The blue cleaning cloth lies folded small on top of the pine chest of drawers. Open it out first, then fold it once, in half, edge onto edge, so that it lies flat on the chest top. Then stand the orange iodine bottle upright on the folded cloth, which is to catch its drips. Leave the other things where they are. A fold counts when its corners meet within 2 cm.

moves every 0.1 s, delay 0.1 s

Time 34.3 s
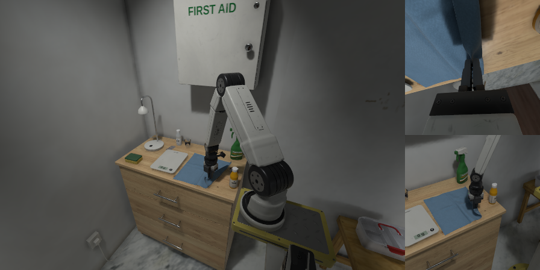C527 R513653424500600500577500437002

hold
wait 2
R514496490500489500500
R527494482499479500500
R528504481497479499500
R521515486495485498500
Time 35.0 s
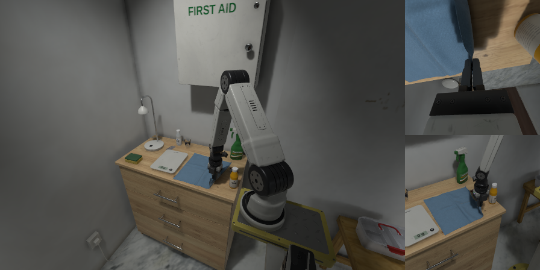C527 R520652420500600499588500452002

R512513492496492499500
R505505497499497500514
hold
hold
hold
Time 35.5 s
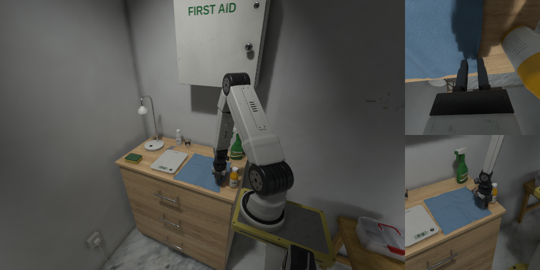C527 R524656417501600496592497462016

R499497501
R500484501
R500472500
R500477499
R500491499
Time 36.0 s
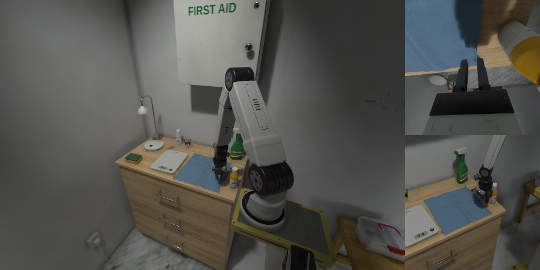C527 R524648417501600496592497462016

hold
hold
R507502520500500498500
R513504539499500497500
R516504548499500497500
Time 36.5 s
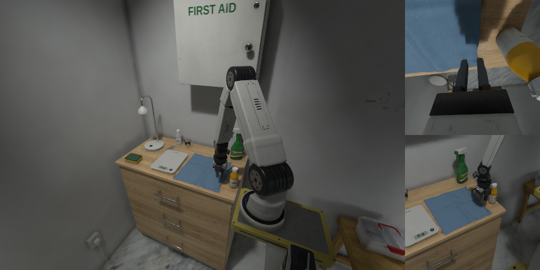C527 R526648422503600496592496462016

R517504548500500496500
R517504548500500496500
R516505547500500496500
R516505547500500497500
R516504548500500497497
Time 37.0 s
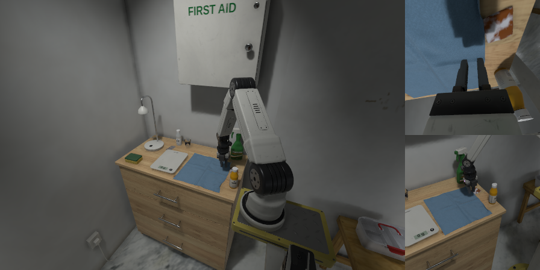C527 R534650447509599494592489462016

R516504548500500496497
R515504544
R510503527500500498500
R504501510501500499497
hold
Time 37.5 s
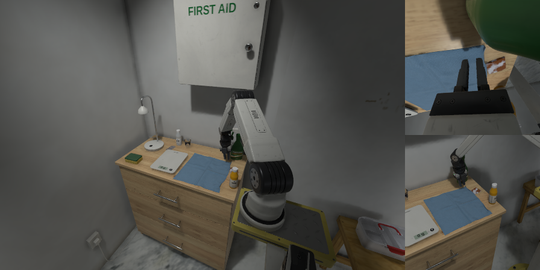C527 R541652467514599493591485462013

hold
R499500500500500500500
hold
R500500500
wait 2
R502511498
R504520497500500499503
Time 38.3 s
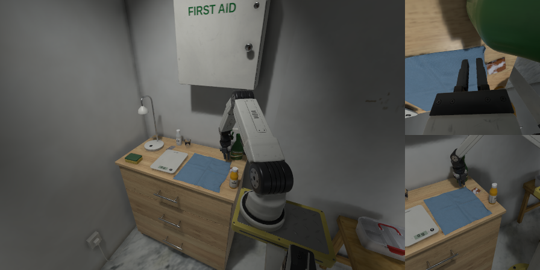C527 R541652467514599494591485462013

R504519497
R503512499501500500508
R503506499505499501500
R504502497509499501509
R505502496510499501500
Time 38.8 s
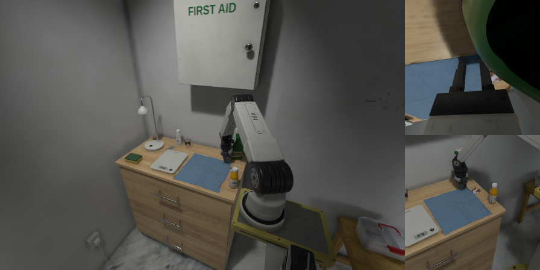C527 R543659466514599497591486462024

R505502497510499502508
R505502497510499502500
R505501497510499501500
hold
R501501499502500500500
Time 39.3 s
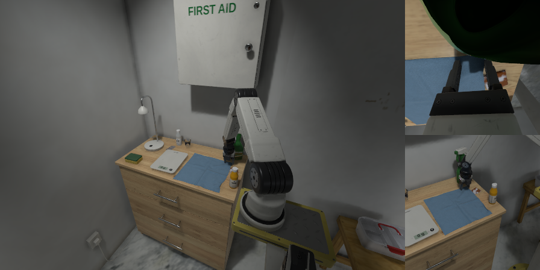C527 R545659465511598516592496462041

hold
hold
R499488500499503501497
R496477500499507501490
R490480500497517503500
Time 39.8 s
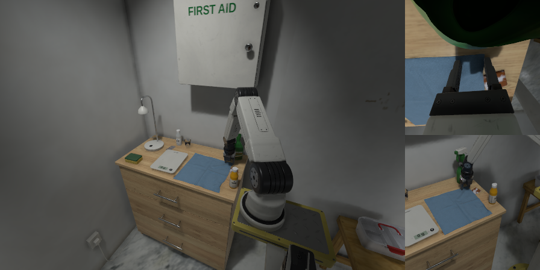C527 R546658464510598517592497460038

R484492499495528506500
R481498500495533508500
R481499500495534508495
R484499501494534507500
R487500502495534507500
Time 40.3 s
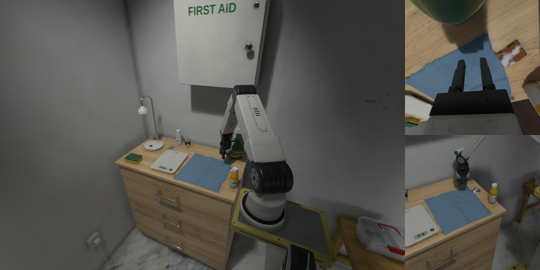C527 R538652464506600506563501423026

R492502504497534505500
R496503506499535502497
R501504507500535500500
R503505508500535500500
R505505509500535500500
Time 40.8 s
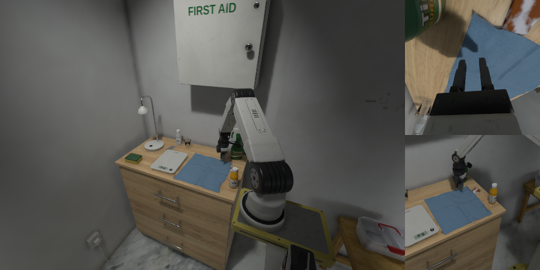C527 R534653467500600500505500400023

R505506509500533500500
R504504506501521500500
R501501502501508500500
hold
hold
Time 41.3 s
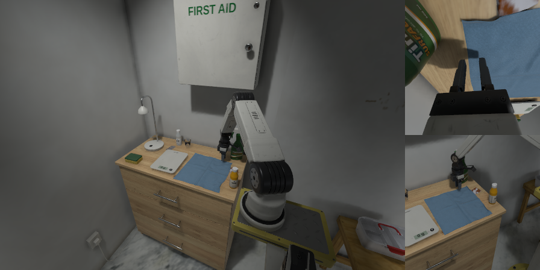C527 R536655470500600500461500408023

hold
R500507500499500500500
R500514500
R500513500
R500507501
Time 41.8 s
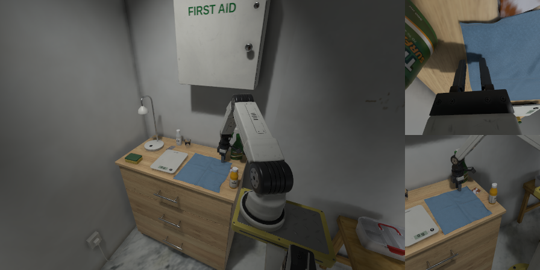C527 R536659470500600499461499408023

hold
R500501500
R500501500500500500477
hold
hold
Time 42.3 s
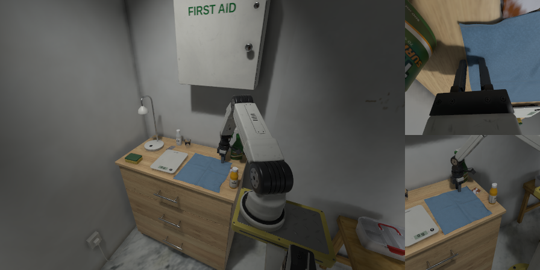C527 R536660470500600499461499408010

hold
R500498498
R498481494500499500500
R495462489501499500500
R491455481501498500500
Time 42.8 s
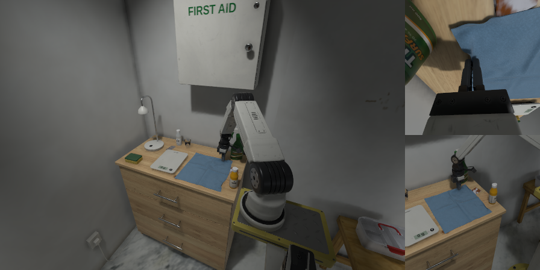C527 R535654469500600500462500407002

R488460472
R485468464501499499500
R482475460501499499500
R481483457501498500500
R480490454
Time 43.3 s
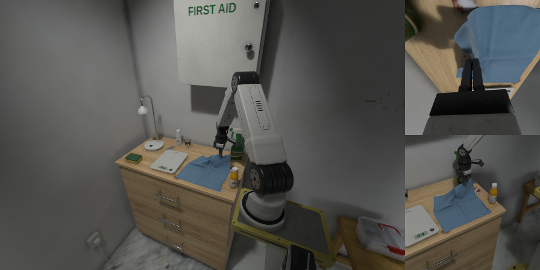C527 R528637452501600502464502407002

R480497453500499499500
R480504454501499499500
R481512455501498500500
R482519457501498500500
R483528461500499499500
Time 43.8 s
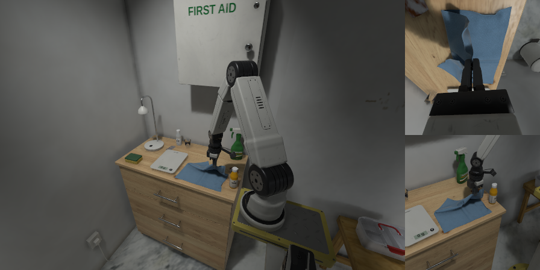C527 R517638427501600504467504406002

R486532467500499499500
R491521480
R497507493
hold
hold
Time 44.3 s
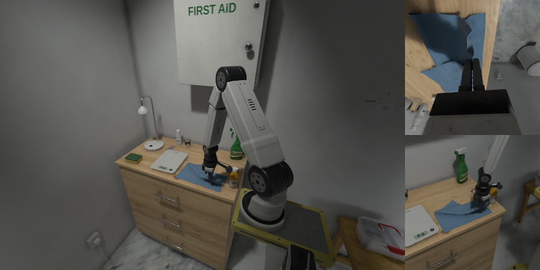C527 R512648416502600504468505405002

R500500500
hold
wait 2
R500508499499500498500
R499517498497500497500
R499521497496500497500
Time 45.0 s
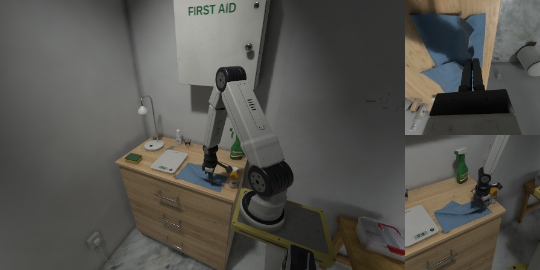C527 R512649416503600504468504405002

R500519496497500498500
R500511497
R500504499500500500514
R500500501500500500500
hold
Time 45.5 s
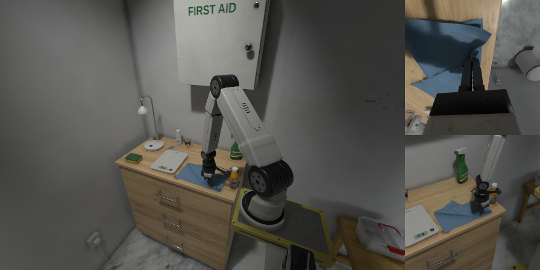C527 R512657414506600499468501405004

hold
hold
hold
R500489504500495500500
R499479509500488501500
R499481517499478502500
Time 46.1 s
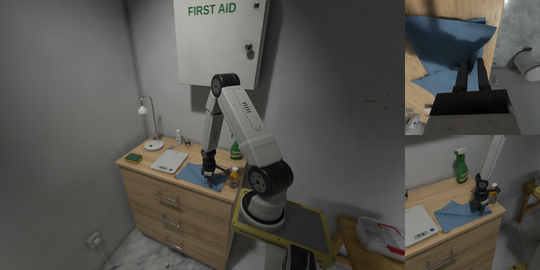C527 R512654416506600500473501404016

R499489523499469502500
R499494526499465502500
R499495527499464502500
R499496526499463503500
R498497525499463503500
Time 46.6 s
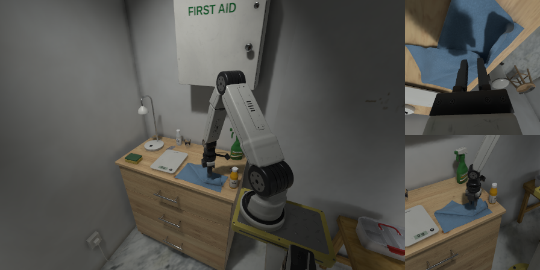C527 R512648428502600500530500404016

R498499523500465502500
R498500521500466500503
R497502520500466500500
R497504519500466500500
R497504519500466500500
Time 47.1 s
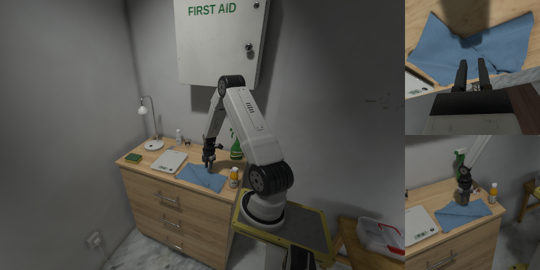C527 R510648440500600500581500441019

R497504519500466500503
R497504519500466500500
R497504519500466500500
R497504518500467500500
R497504517501469500500
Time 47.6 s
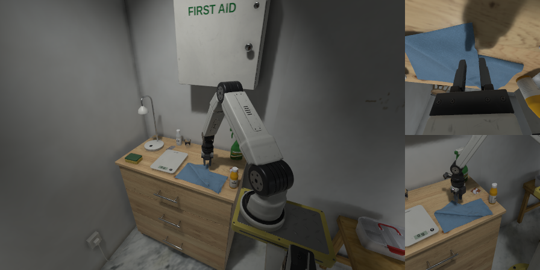C527 R509651450500600500600500498022

R498503511500480500500
R499501504500492500503
hold
hold
hold
hold
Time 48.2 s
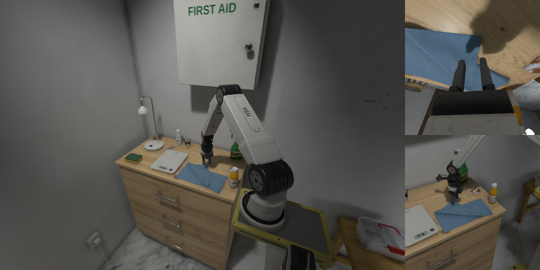C527 R508652453500600500597500522025

hold
R501506503500508500497
R502513506500515501500
R502517507500518501500
R502516506500517501500
R502512504500511501500
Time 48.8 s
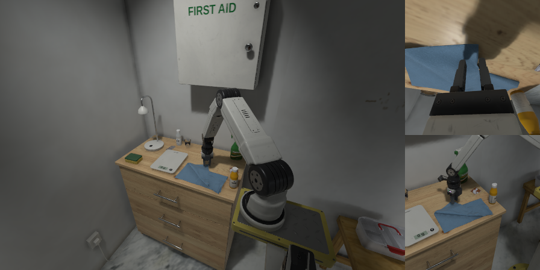C527 R509657456499600500600501502022

R501507501
R500504500
R499501500500500500478
hold
R500500500
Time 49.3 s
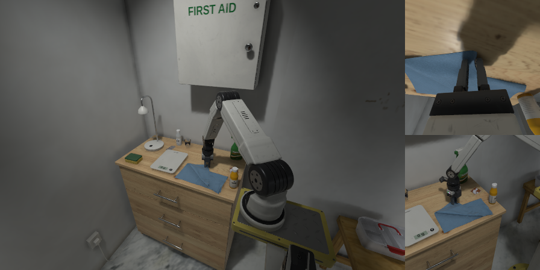C527 R509660456498600500600502495003

hold
R500497499500498500500
R496482497501488498500
R492468496502478497500
R494474497502483498500
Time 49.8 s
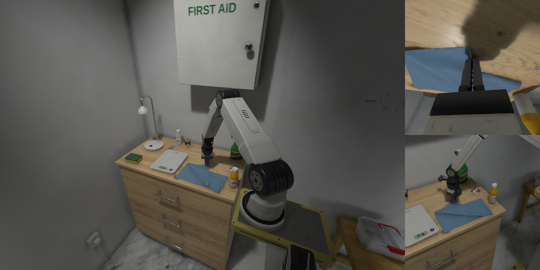C527 R508655456500600501600500507002

R498490499501493499500
hold
hold
R500500500
R493493496501494499500
R482480490503482498500
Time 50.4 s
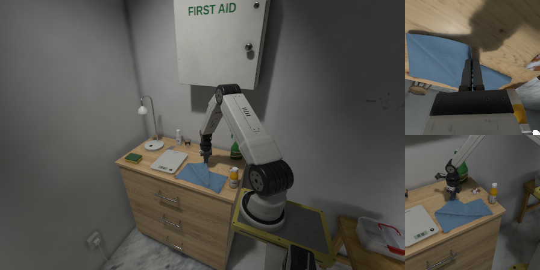C527 R507650455501600502598499518002

R471474484504473497500
R465477480504471496500
R462486478505472495500
R461493478505473494500
R461501478505473493500
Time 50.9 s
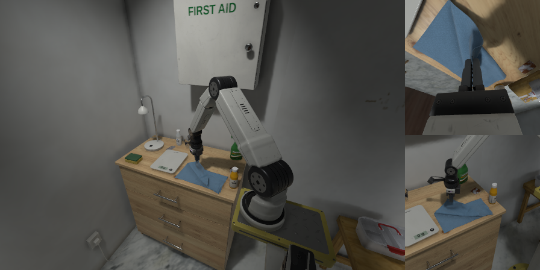C527 R492640447505599511582490557001

R461509478506472492500
R464518479507473492500
R468525481507476491500
R477523487506483493500
R488512494503492497500
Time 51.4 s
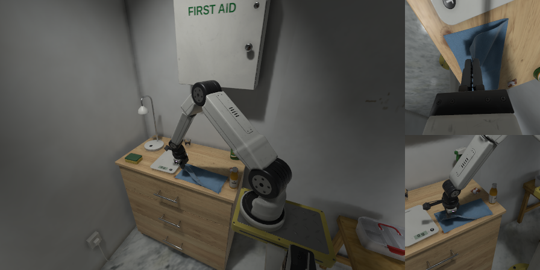C527 R473646436511596525544473586001

R497503499
hold
hold
hold
R499506499502500499500
R497512498504500498500
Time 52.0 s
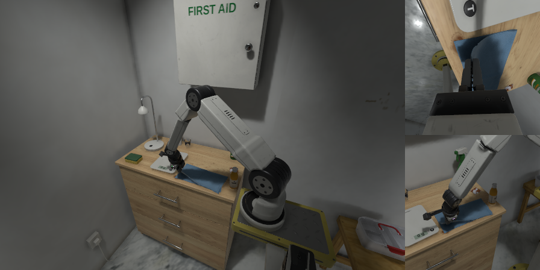C527 R470649434511595529537469588001

R496516497504500498500
R496515497504499498500
R497509498
R499503499501500500514
hold
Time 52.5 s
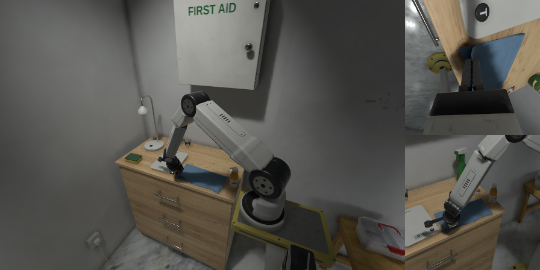C527 R468656433514593534535463586001

hold
hold
R500497500
R500484500
R500473500
R500479500
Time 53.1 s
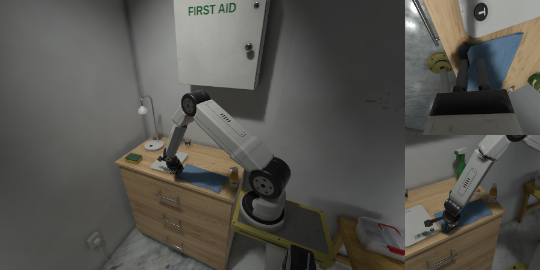C527 R468653433514593535535463586015

hold
hold
hold
R514499494499512503503
R528497487497525506504
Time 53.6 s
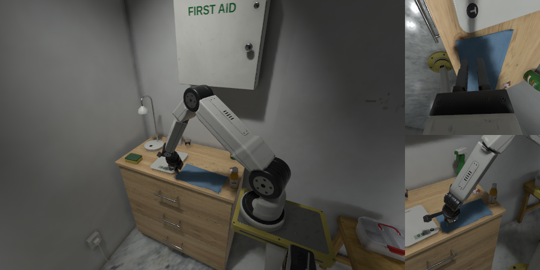C527 R469648433514593534537463585015

R535497484497530507500
R535497484497530507500
R534497484497530508500
R534497484496530508504
R534497484496530508500
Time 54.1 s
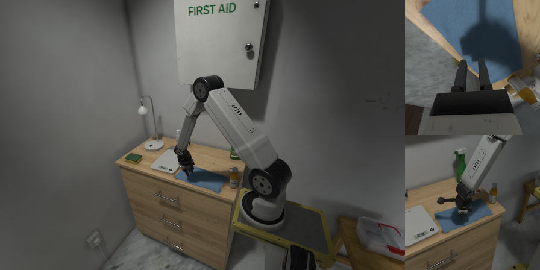C527 R487646424516597520580475554023

R534497484497531507500
R533497484497530507500
R533498484496530508504
R533497484496530508500
R533497484497530507500
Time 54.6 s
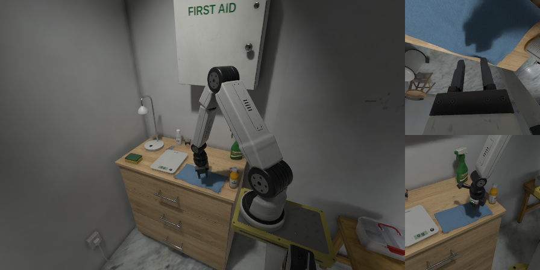C527 R505645416509599506599491504027

R533497484497530507500
R530497486497528507500
R519498492498517504500
R507499497499506501503
R501500499
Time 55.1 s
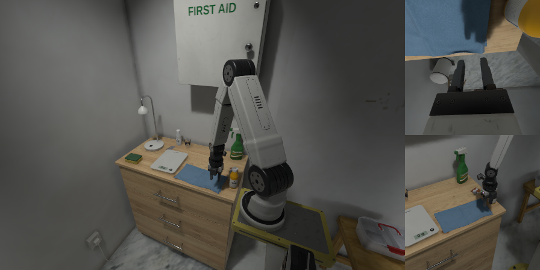C527 R518643410500600500592500462029

R500500500500500500500
hold
R500500500
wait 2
R509479504500500500510
R519459508500500500523
R528454510
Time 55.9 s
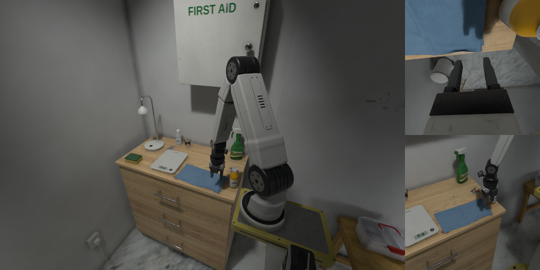C527 R521638410500600500592500462048

R534462509500500500515
R545475508
R550487507499500499500
R534495504
R513498502
